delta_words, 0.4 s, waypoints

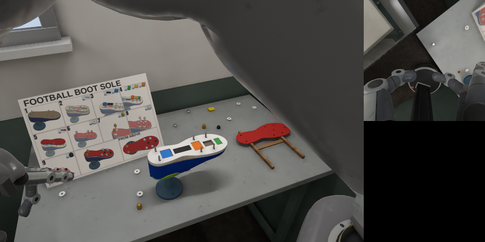R -324 428 258, 0 100 1, 30 -1 96, 35, tips 0 -30 158, 30 122 159, 0 28 160, -30 125 157. Base. Camera 656, -1 59 81, 100 2 0

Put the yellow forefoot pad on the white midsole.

R right 85 down 10 away 136 tipaway 2 cw 9 tipleft 4 close 1t500500500i500503498m500500500r500500500 B500500500
